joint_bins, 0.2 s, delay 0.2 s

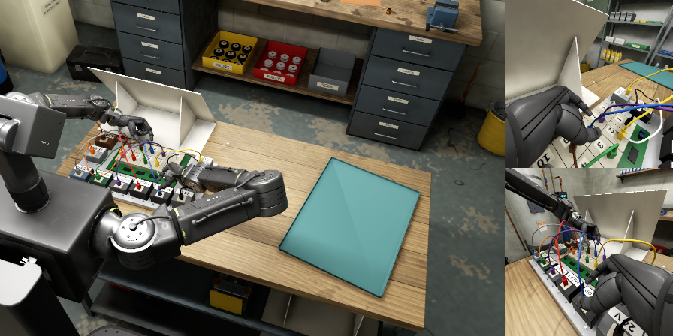R joints 93 50 -126 114 61 -5 72, 446 -57 119, -27 60 -75, 91 42 1, 13, tips 12 21 104, 13 58 106, 5 37 62, -8 33 56, -18 33 50. L joints 86 24 -128 52 7 42 140, 620 81 99, -37 -63 -68, -88 47 4, 13, tips 12 -21 104, 12 -58 105, 6 -36 62, -9 -34 55, -18 -33 50. Torso joints 805. Base. Camera -358 -559 1214, 65 17 -74, 30 -95 5

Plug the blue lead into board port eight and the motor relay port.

156 133 112 141 140 128 129 44 128 128 128 128 128 128 128 128 128 128 128 128 128 128 128 144 136 123 147 125 124 136 42 128 128 128 128 128 128 128 128 128 128 128 128 128 128 128 128 128 128 128
